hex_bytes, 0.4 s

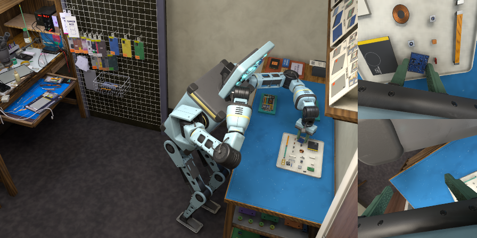R 295 1181 1327, 0 100 0, 61 0 79, 110. L 741 1456 1530, -1 100 0, -72 0 69, 37. Base. Camera 2329, 0 65 76, 100 0 0

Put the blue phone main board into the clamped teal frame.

8008008008008008000008008007DF800800800B22800800800
